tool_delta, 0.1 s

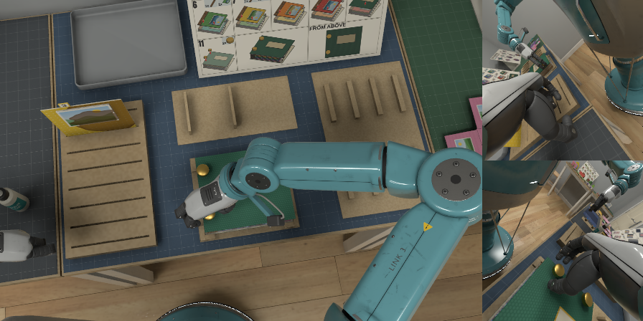R -62 921 177, 0 100 0, -97 0 -26, 44, tips 15 18 124, 27 75 126, 7 79 125. L -386 885 93, 0 100 0, -99 0 -15, 23, tips 16 -20 106, 17 -73 107, 6 -44 74. Base. Camera 979, 0 95 30, 100 0 0

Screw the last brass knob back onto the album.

R500500500500500500499t500501500i497501500m500497500 L500500500500500500501t500500500i500500500m500500500
